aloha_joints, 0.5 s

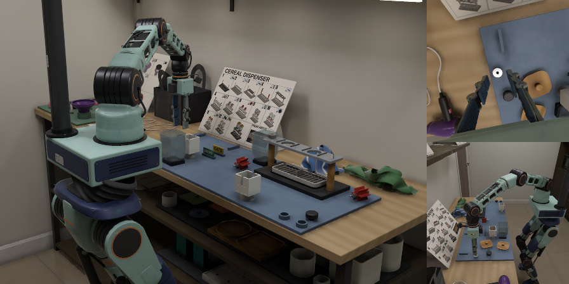R joints -41 67 -5 48 5 66 33, 557 424 82, 0 0 -100, 6 -100 0, 45. Torso joints 390. Base. Camera -706 -1271 669, 62 73 -30, 76 -64 1
[-0.713, 1.166, -0.088, 0.833, 0.086, 1.147, 0.578, 0.33, 0.390, 0.000, 0.000, 0.000]

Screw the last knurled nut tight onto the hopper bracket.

[-0.711, 1.211, -0.079, 0.823, 0.083, 1.114, 0.556, 0.33, 0.390, 0.000, 0.000, 0.000]
